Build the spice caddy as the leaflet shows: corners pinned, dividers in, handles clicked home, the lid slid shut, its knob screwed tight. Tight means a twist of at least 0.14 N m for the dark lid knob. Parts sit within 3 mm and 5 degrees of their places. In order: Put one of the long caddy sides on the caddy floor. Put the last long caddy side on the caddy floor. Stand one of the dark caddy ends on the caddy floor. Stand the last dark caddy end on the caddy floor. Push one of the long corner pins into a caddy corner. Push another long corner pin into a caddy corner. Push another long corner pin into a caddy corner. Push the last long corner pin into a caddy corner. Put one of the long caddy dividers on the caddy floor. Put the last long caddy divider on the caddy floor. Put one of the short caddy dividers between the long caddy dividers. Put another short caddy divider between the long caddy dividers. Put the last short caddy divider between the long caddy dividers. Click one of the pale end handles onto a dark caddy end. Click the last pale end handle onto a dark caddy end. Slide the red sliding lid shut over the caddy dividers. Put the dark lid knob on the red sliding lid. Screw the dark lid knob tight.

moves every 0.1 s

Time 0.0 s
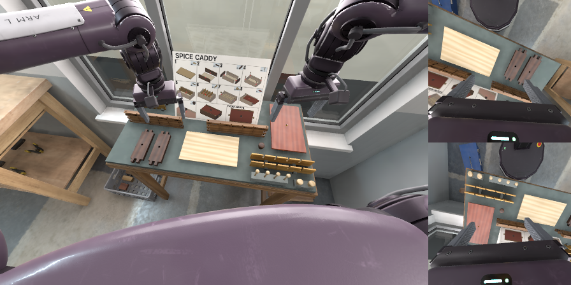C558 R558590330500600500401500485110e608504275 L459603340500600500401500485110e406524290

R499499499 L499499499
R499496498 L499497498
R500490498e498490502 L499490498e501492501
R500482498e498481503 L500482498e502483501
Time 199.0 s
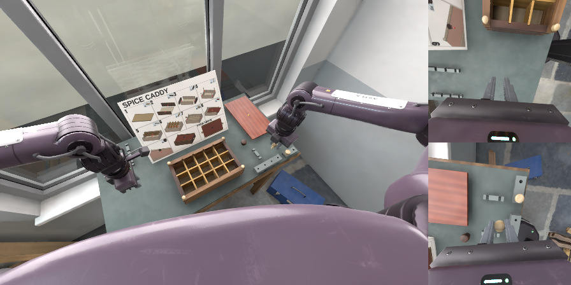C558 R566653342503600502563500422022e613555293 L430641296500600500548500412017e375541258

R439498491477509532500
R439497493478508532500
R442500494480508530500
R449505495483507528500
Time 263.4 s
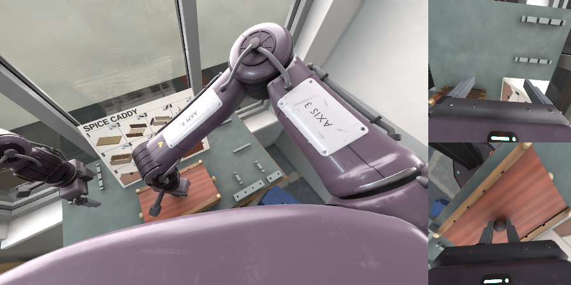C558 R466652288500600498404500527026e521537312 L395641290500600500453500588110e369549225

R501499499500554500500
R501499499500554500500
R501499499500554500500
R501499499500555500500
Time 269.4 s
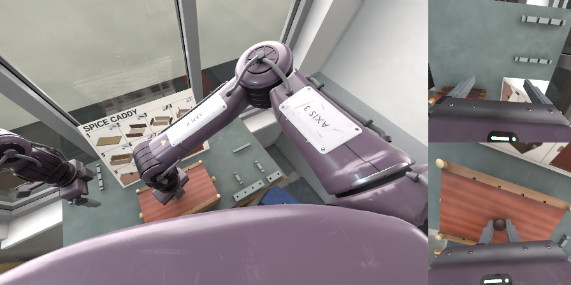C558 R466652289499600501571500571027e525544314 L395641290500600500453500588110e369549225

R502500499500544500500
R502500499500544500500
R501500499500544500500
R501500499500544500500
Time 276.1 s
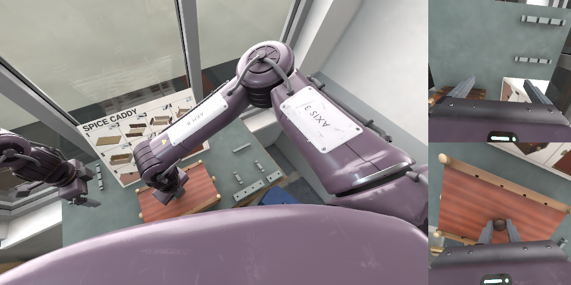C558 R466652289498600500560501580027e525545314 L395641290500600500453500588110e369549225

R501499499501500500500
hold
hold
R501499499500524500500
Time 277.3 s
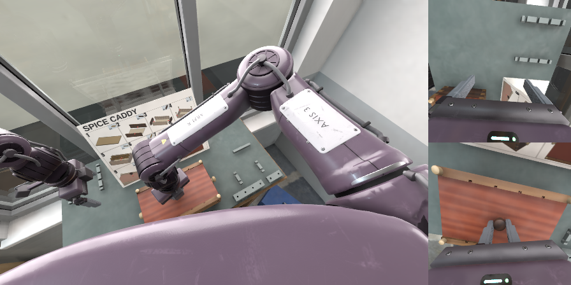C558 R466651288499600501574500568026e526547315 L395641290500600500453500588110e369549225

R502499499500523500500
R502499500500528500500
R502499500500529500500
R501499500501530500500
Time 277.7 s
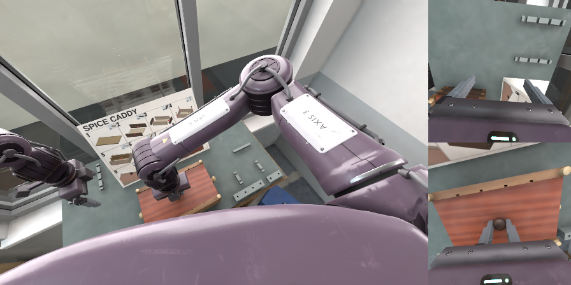C558 R466651288499600501593500538027e527551315 L395641290500600500453500588110e369549225

R501500500501528500500
R501500499500517500500
hold
hold
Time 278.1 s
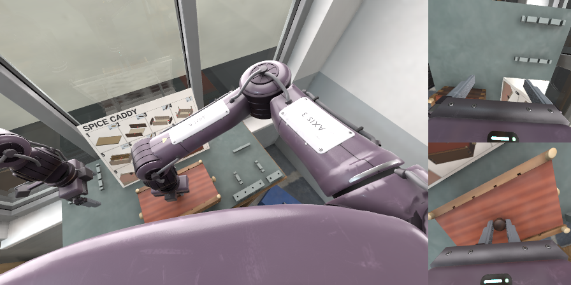C558 R466651289500600502599500513026e527553315 L395641290500600500453500588110e369549225

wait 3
R502500499
Re499496500
hold
R502500499500501500518
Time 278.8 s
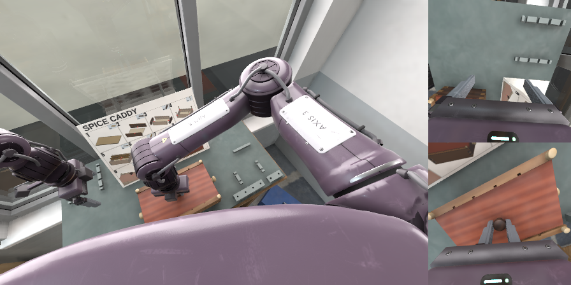C558 R466651289500600502599500512026e527552315 L395641290500600500453500588110e369549225

hold
hold
hold
hold
R501499500
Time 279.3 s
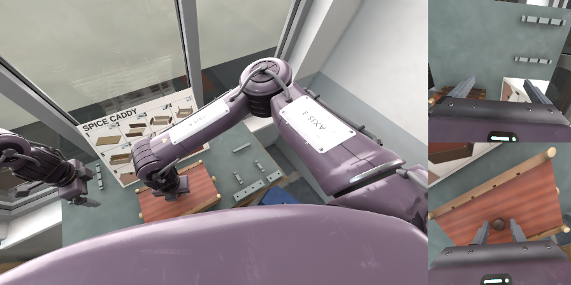C558 R466651289500600502599500512044e527552315 L395641290500600500453500588110e369549225

hold
hold
hold
R501490499
R502479499
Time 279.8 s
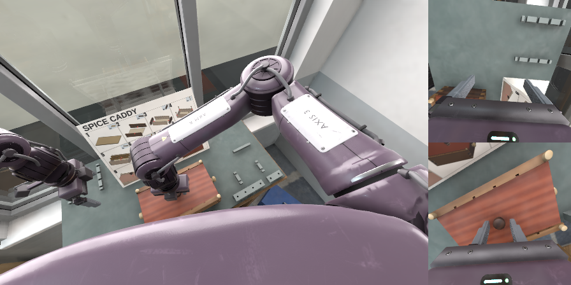C558 R466648289500600502599500512044e528551315 L395641290500600500453500588110e369549225

R507473501e508482504
R516472504500500500540e514472505
R531480509500500500540e527476508
R544490514500500500540e541485510
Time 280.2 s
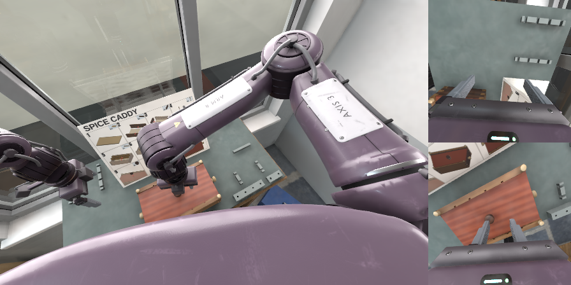C558 R476639292499600502599500512044e536542318 L395641290500600500453500588110e370549226

R553496517500500500540
R557497518500500500540
R557496518500500500540
R557497518500500500539
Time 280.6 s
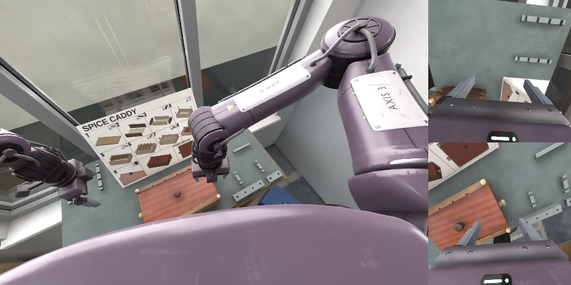C558 R500637300499600502599501512084e561538320 L394641290500600500453500588110e369549225

R557497518e562491488
R557497518
R557497519
R557497518500500499500
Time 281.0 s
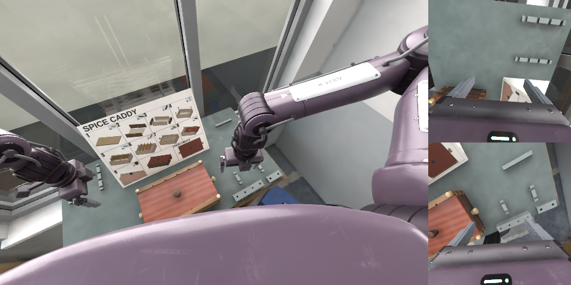C558 R522637308499600502599501512110e589535312 L394641290500600500453500588110e369549225

R552497516
R544498514e538499471
R532499510
R519499506
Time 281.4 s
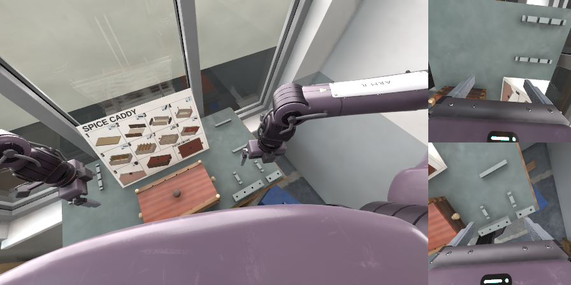C558 R542636315499600502599501512110e607535299 L394641290500600500453500588110e368549225

R509499502
hold
hold
hold
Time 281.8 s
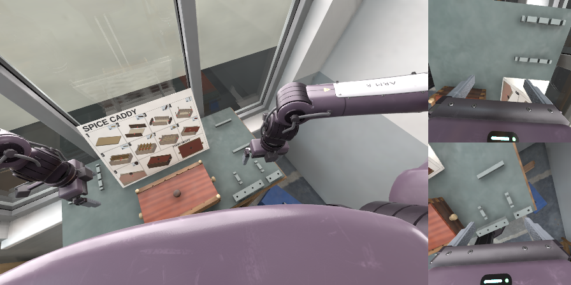C558 R543636315500600502599500512110e609536297 L394641290500600500453500588110e369549225

hold
hold
hold
hold
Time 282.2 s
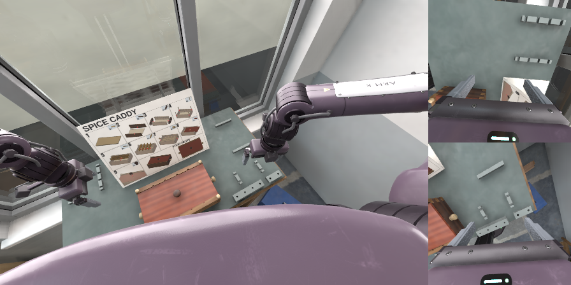C558 R543636315500600502599500512110e609536297 L394641290500600500453500588110e369549225

hold
hold
hold
hold
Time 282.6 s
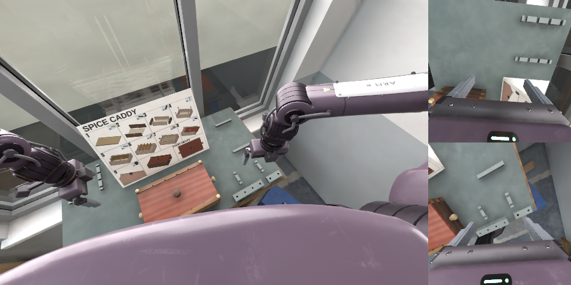C558 R543636315500600502599500512110e609536297 L394641290500600500453500588110e369549225

done
